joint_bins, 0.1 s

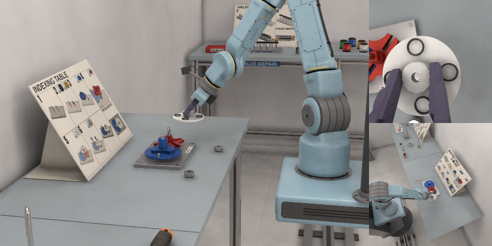R joints 59 18 50 139 24 -13 145, 485 -91 916, 64 -1 -76, 0 -100 1, 33. Torso joints 431. Base. Camera 82 1655 1387, 23 -93 -28, -97 -23 -2

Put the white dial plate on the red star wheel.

109 128 120 123 155 127 110 86 128 128 128 128
